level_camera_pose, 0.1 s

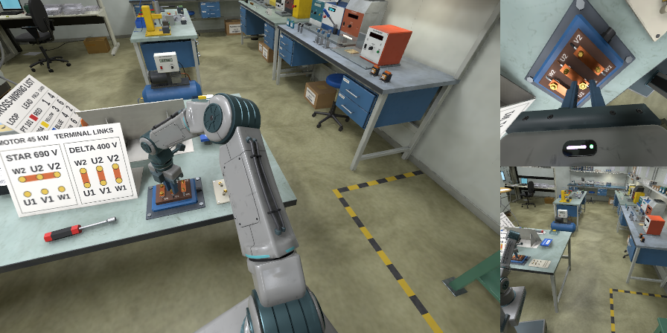R -295 648 577, 0 100 0, 88 0 -47, 21. Base. Camera 722, 0 68 73, 100 0 0
R426662394500600500588500453021 B500500500

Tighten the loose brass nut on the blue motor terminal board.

R426662394500600500600500503021
